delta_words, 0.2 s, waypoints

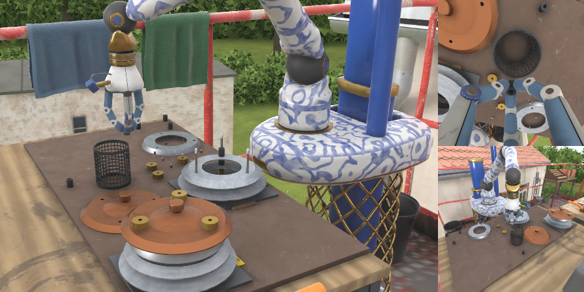R -218 415 1199, 0 100 -1, -33 1 94, 9, tips 0 -11 146, 11 6 146, -12 6 147. Base. Camera 1361, 0 36 93, 100 0 0

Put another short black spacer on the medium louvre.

R right 52 up 4 near 18 ccw 7 tipright 1 close 9t500512494i486492491m516489490 B500500500
